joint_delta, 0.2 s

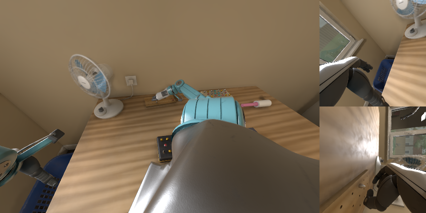R joints -10 53 38 63 111 -60 -131, 398 -676 49, 61 -35 -71, 58 81 10, 11, tips 18 29 107, 18 65 108, 6 43 74. L joints 79 2 -66 107 34 -115 78, 471 -43 225, 0 0 -100, -100 0 0, 96, tips 15 12 123, 21 -106 124, 4 -106 125. Torso joints 250. Base. Head -68 42. Camera 123 -78 561, 28 -69 -67, -93 -38 0

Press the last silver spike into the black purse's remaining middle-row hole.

R467487511551479566621499t500500500i500500500m500500500 B500500500 E501500
